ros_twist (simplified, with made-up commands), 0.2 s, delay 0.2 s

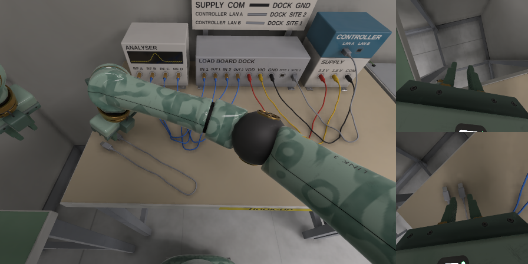R 468 233 42, 17 32 -93, 87 -49 -1, 26. L 431 440 100, 17 35 -92, 89 -46 -2, 26. Base. Head 0 54. Camera 154 1 468, 59 0 -80, 0 -100 0

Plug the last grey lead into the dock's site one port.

right_twist: {linear: {x: 0.009, y: 0.010, z: -0.030}, angular: {x: 0.00, y: 0.00, z: 0.00}}
right_gripper: {position: 0.026}
left_twist: {linear: {x: 0.000, y: 0.000, z: 0.000}, angular: {x: 0.00, y: 0.00, z: 0.00}}
left_gripper: {position: 0.026}
cmd_vel: {linear: {x: 0.000, y: 0.000}, angular: {z: 0.00}}
head: {pan: 0.00, tilt: 0.00}
